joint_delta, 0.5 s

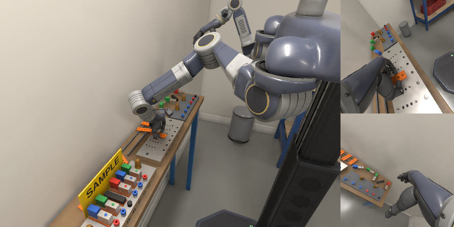R joints 78 69 -29 106 71 -115 3, 375 -434 324, 0 0 -100, 100 0 0, 96, tips 15 -12 123, 21 106 124, 4 106 125, -13 107 122, -28 104 102. L joints -47 92 125 80 -71 -80 -128, 448 11 28, -9 5 -99, -1 100 5, 10, tips 18 -29 107, 18 -63 108, 6 -45 65, -10 -42 58, -22 -41 52. Torso joints 679. Base. Camera 156 661 581, 30 -80 -52, -93 -36 2

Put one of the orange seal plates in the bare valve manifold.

L498497502503504501496490t500498498i501505498m500500500r500500500l500500500 B500500500
